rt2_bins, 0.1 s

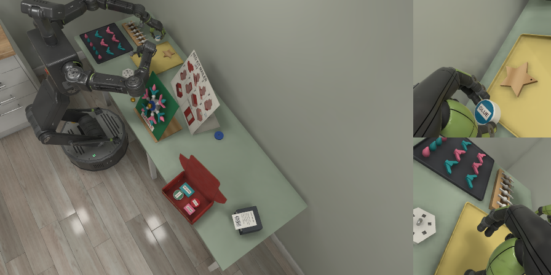R 463 -130 982, 0 0 -100, 13 99 0, 60, tips 15 9 124, 24 85 125, 7 85 125, -10 40 66, -22 39 59. L 662 24 949, 0 0 -100, -85 53 0, 33, tips 16 -24 124, 24 -71 126, 6 -72 126, -11 -43 57, -22 -42 51. Base. Camera -84 -1359 2444, 34 33 -88, 81 -58 10

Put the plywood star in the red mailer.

0 128 128 128 128 128 128 93 128 128 128 128 128 128 128 128 128 128 128 128 128 128 128 120 132 133 128 129 120 207 128 128 128 128 128 128 128 128 128 128 128 128 128 128 128 128 128 128
